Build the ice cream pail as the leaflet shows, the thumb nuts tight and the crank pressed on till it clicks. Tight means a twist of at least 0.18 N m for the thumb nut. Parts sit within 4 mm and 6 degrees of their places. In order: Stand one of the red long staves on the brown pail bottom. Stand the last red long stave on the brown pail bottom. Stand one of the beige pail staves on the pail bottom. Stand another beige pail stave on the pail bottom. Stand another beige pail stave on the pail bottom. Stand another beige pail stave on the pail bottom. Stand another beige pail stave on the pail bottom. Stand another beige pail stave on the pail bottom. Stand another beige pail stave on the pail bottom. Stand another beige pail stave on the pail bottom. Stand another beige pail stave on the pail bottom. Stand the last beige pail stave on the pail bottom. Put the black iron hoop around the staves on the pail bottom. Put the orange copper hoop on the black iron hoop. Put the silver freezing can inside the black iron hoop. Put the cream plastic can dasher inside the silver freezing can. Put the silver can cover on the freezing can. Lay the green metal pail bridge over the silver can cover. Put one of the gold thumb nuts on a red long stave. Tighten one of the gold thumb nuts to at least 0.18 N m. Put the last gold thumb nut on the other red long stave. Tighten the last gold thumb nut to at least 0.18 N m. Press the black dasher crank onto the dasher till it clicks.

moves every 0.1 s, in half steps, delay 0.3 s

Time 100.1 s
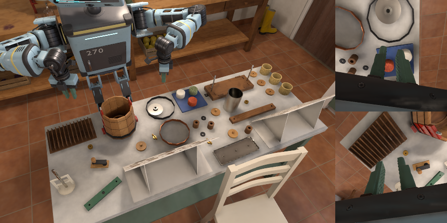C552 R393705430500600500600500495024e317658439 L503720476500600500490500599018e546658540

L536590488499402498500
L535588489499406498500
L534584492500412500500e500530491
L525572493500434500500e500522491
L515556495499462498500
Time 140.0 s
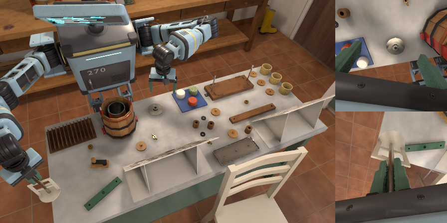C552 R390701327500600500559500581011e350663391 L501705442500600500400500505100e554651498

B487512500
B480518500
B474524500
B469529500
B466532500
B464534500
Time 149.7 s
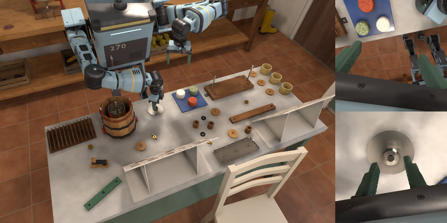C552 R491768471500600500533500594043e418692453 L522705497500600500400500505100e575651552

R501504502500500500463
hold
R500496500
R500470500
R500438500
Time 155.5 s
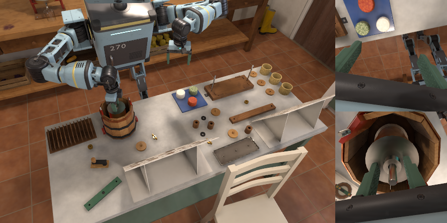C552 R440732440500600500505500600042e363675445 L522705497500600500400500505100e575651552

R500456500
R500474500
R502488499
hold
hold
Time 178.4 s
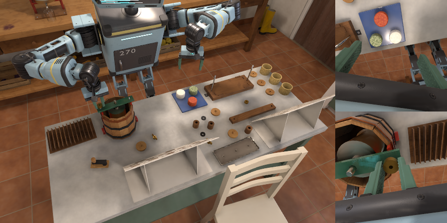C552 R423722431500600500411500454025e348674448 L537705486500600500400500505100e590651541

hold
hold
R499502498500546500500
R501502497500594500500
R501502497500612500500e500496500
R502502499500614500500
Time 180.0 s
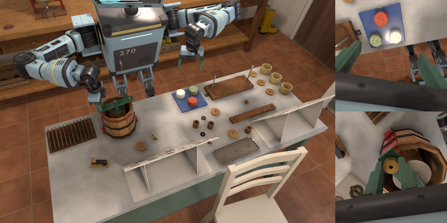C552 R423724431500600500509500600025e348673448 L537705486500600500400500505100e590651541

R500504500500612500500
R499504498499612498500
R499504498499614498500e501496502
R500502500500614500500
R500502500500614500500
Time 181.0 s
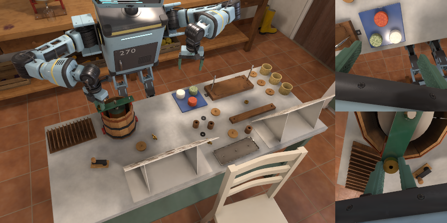C552 R423724431500600500581500441025e348672448 L537705486500600500400500505100e590651541

R500502500500566500500
R500502500500524500500
hold
hold
R499502498500452500515
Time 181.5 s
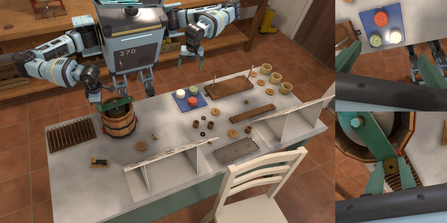C552 R423724431500600500512500401025e348672448 L537705486500600500400500505100e590651541

R499502498500406500508
R500502500500386500500e496502502
R500500500500384500500
R500500500500384500500
R501502502502382499500e500500500
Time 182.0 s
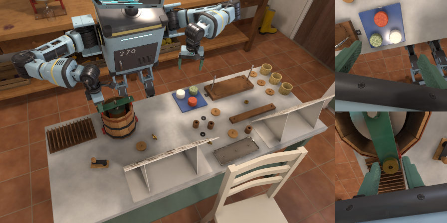C552 R423725431500600500553500415033e348672448 L537705486500600500400500505100e590651541

R500500500500382500500
R500500500500384500500
R500500500500386500500
R500500500500386500500e500500500
R500500500500386500500
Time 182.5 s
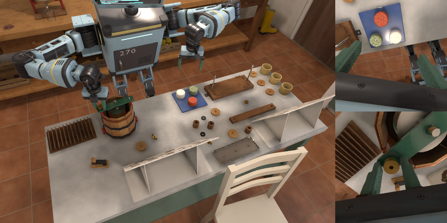C552 R423725431500600500600500508033e348672448 L537705486500600500400500505100e590651541

R502500499500384500500
R501502497500386500500e502498499
R499502498500386500500
R500500500500386500500
R500502500500386500500
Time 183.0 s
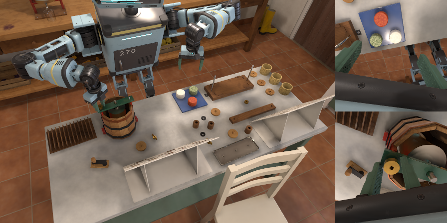C552 R423725431500600500541500591033e348674448 L537705486500600500400500505100e590651541

R502500499500386500500e504496498
R500498500500386500500
R500498500500386500500
R501500502500384500500
R501500502499384498500
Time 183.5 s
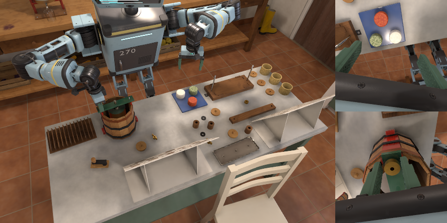C552 R423725430500600500440500580033e348674448 L537705486500600500400500505100e590651541

R498500501499386498500e501498502
R497500499500386500500
R499498498500386500500
R500500500500396500467
R500500500500472500500e502494499
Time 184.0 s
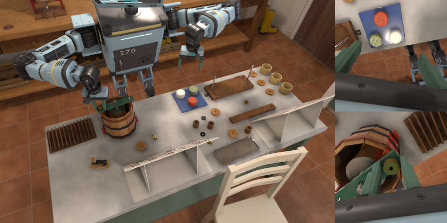C552 R423724430500600500401500486033e348674448 L537705486500600500400500505100e590651541

R500500500500560500500
R500500500500604500500
R500500500500614500500
R500502500498614501500
R500502500498614501500e498494501
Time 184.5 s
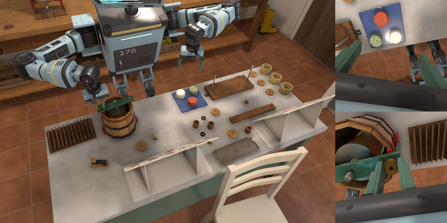C552 R423724430500600501406500465023e348674448 L537705486500600500400500505100e590651541

R500502500500616500500
R499502498500616500500
R499502498500614500500
R500502500500614500500e496496502
R500502500498616501500
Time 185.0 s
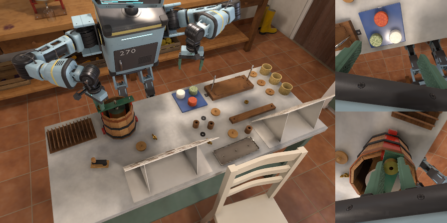C552 R423724431500600500425500566023e348674448 L537705486500600500400500505100e590651541

R502502499498616501500
R501502497500614500500e500498500
R501502497500614500500
R502502499500614500500
R500502500498614501500e498496501
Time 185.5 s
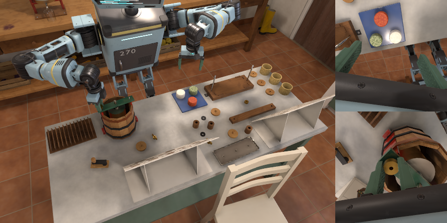C552 R423724431500600500521500598023e348674448 L537705486500600500400500505100e590651541

R500502500498614501500
R502502499500616500500
R501502497500616500500e500494500
R499502498500614500500
R499502498500614500500
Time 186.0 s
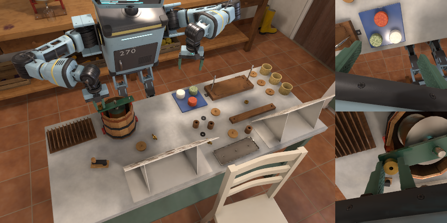C552 R423725431500600500596500529023e348673448 L537705486500600500400500505100e590651541

R499502498500614500500
R500502500500616500500e498498501
R500502500500616500500
R500502500500612500500
R500502500500580500500e501492502
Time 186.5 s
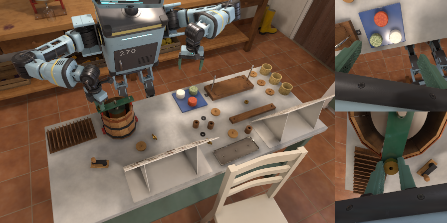C552 R423725431500600501572500430023e348673448 L537705486500600500400500505100e590651541

R500502500500536500500
hold
hold
R500500500500500500500
hold
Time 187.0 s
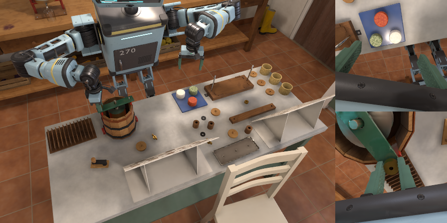C552 R423725431500600500511500401023e348671449 L537705486500600500400500505100e590650542

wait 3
R500500500500454500515
R499500498500408500510
R500502500500388500500e500500500
R498502501500382500500
R501500502500382500500
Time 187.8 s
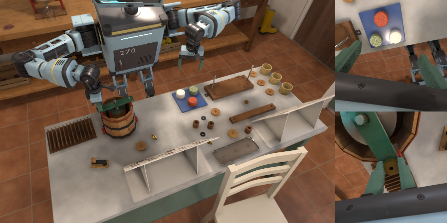C552 R423725431500600500533500405030e348671448 L537705486500600500400500505100e590651542

R500500500500384500500
R500500500500384500500e500498500
R500500500500386500500
R500500500500386500500
R500500500500386500500
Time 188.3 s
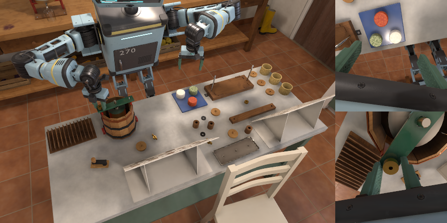C552 R423725431500600500599500484033e348672448 L537705486500600500400500505100e590650542

R500500500500386500500e502498499
R502500499500386500500
R500498500498384501500
R498498501500386500500
R500500500500386500500e498498501
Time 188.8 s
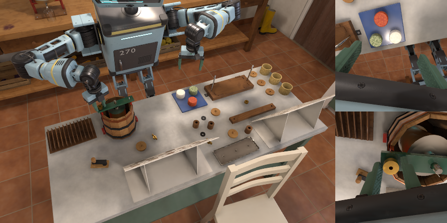C552 R423725431500600500562500579033e348673449 L537705486500600500400500505100e590650542

R500500500500386500500
R500500500500386500500
R500500500500386500500
R499500498500386500500e500498500
R499500498500384500500
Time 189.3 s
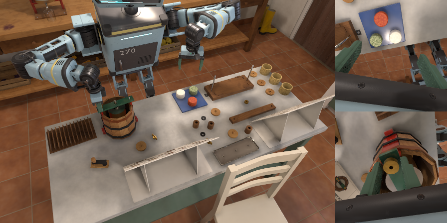C552 R423724431500600500461500592033e348673448 L537705486500600500400500505100e590651541

R501500497500384500500
R500500500500386500500
R500500500500386500500e498498501
R500500500499386498500
R500500500499392498467
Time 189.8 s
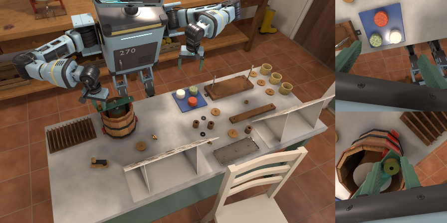C552 R423725430500600500400500510033e348674448 L537705486500600500400500505100e590651542

R499502503500462500500
R500500500500552500500e500496500
R500500500500602500500
R498500501500614500500
R498500501500616500500e503496501
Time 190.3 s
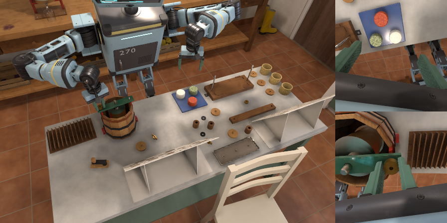C552 R423725430500600500416500446025e348675448 L537705486500600500400500505100e590650542

R500500500500616500500
R500500500500614500500
R500502500500614500500e504494498
R502502499500614500500
R502502499500614500500
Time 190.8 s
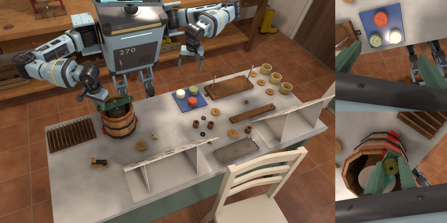C552 R423725430500600500411500546025e348674449 L537705486500600500400500505100e590650542

R502502499500614500500
R502502499500616500500e500494500
R502502499499616498500
R501502497499614498500
R499500498500614500500
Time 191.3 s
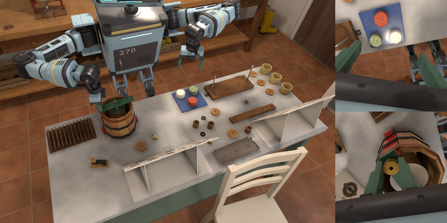C552 R423725431499600500497500600025e348673448 L537705486500600500400500505100e590650542

R499500498500616500500
R500500500500614500500e498494501
R500502500500614500500
R500502500500614500500
R500502500500614500500
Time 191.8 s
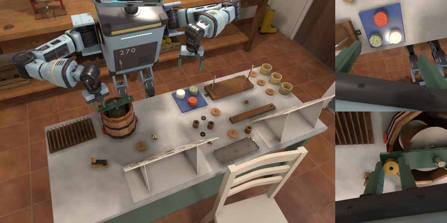C552 R423725431500600500587500550025e348673448 L537705486500600500400500505100e590650542

R500502500500616500500e496496502
R500502500500616500500
R500502500500614500500
R500502500500614500500e496498502
R500502500500614500500
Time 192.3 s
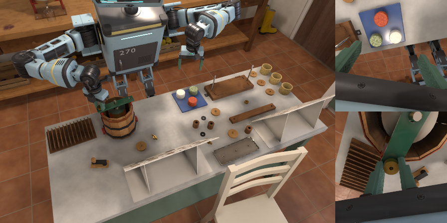C552 R423725431500600500585501448025e348672448 L537705486500600500400500505100e590650542

R500502500500586500500
R500502500500540500500
hold
hold
R498502501500452500515e496498502
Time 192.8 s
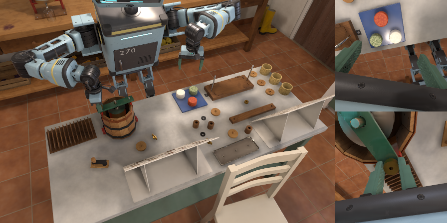C552 R423725431500600501512501401025e348672448 L537705486500600500400500505100e590650542

R498502501500404500508
R498500501500386500500
R500498500499384498500e501498502
R500500500500384500500
R500500500500386500500
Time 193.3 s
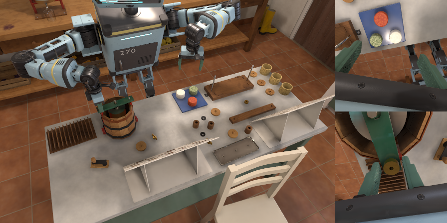C552 R423725431499600500553501415033e348672448 L537705486500600500400500505100e590651541

R500502500500386500500
R501500497500386500500e502496499
R499500498500386500500
R500498500500386500500
R501498502500386500500
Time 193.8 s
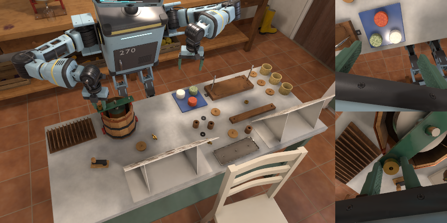C552 R423725431500600500600500505033e348673449 L537705486500600500400500505100e590650542

R500500500500386500500
R500500500500384500500e500498500
R500500500500384500500
R502498499500386500500
R501500497500386500500
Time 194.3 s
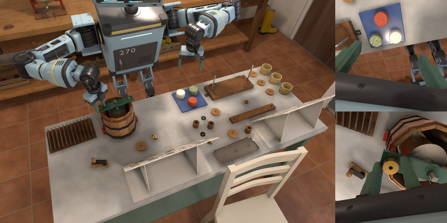C552 R423725431500600500544500590033e348673449 L537705486500600500400500505100e590650542

R499500498500386500500e500498500
R500500500500386500500
R500500500500386500500
R500502500500384500500e500500500
R498500501500384500500
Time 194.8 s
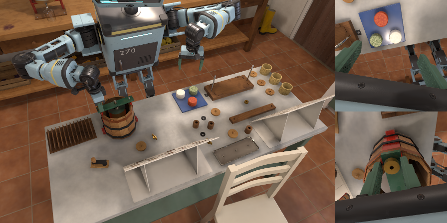C552 R423725430500600500442500582033e348673448 L537705486500600500400500505100e590650542

R500498500499386498500
R500502500500386500500
R500500500500386500500e502496499
R501500502500392500467
R500498500500462500500
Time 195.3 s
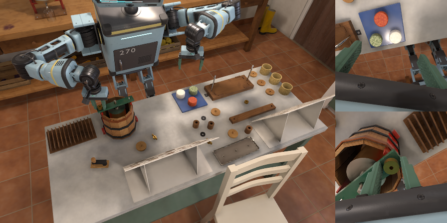C552 R423725430500600500401500488033e348674448 L537705486500600500400500505100e590650542

R500498500500552500500
R500498500500602500500
R500498500498614501500e498494501
R500498500498616501500
R500498500500616500500
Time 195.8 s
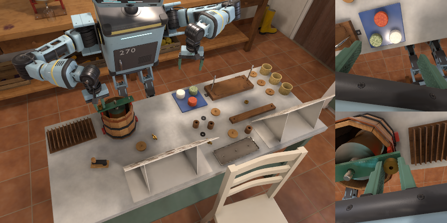C552 R423725430500600501407500463024e348674448 L537705486500600500400500505100e590650542

R500498500500614500500
R500498500500614500500e500494500
R501498502500614500500
R502498499500614500500
R502500499500614500500e500496500
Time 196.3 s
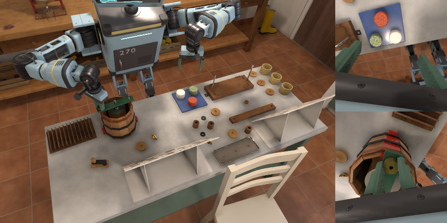C552 R423725430500600500423500564023e348674448 L537705486500600500400500505100e590650542

R500500500499616498500
R500500500499616498500
R500500500500614500500e498496501
R499500498500614500500
R499500498500614500500
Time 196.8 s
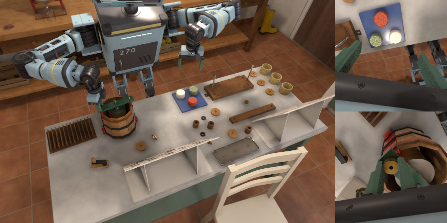C552 R423725431500600500519500598023e348673448 L537705486500600500400500505100e590650542

R500500500498616501500
R500500500498616501500e500494500
R499500498500614500500
R499500498500614500500
R498500501498614501500e498498501
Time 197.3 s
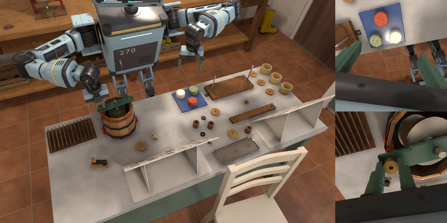C552 R423725431500600500595500530023e348673449 L537705486500600500400500505100e590650542

R498500501498614501500
R499502498500616500500
R499502498501616502500e502494499
R500502500501614502500
R500502500500584500500
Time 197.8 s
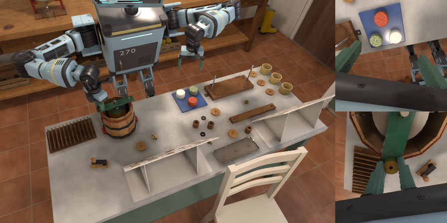C552 R423725431500600500573500432023e348672449 L537705486500600500400500505100e590651541

R500502500500538500500
hold
hold
R500502500500450500514
R499502503500402500510e498500501
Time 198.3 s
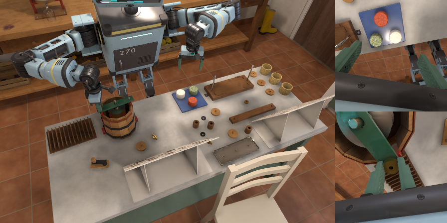C552 R423725431500600500511500401023e348672449 L537705486500600500400500505100e590650542

R501500502500382500500
R501498502500380500500
R500498500500382500500e500498500
R499498498500384500500
R499498498500386500500
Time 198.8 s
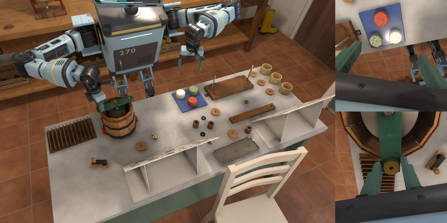C552 R423725431500600500572500430033e348672449 L537705486500600500400500505100e590651541

R500502500500386500500
R500500500500386500500e500498500
R500500500500386500500
R500498500500386500500
R500498500500386500500
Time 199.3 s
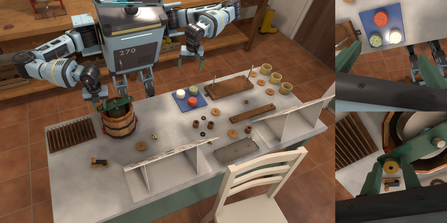C552 R423725431500600500595500530033e348673449 L537705486500600500400500505100e590651541

R500500500500386500500e498498501
R500500500500386500500
R500500500500386500500
R500500500500386500500
R502500499500386500500e502498499
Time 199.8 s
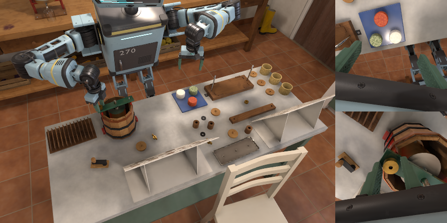C552 R423724431500600500520500598033e348673449 L537705486500600500400500505100e590651542

R502500499500386500500
R500500500500384500500
R500502500500384500500
R500500500500386500500e500496500
R500498500500386500500
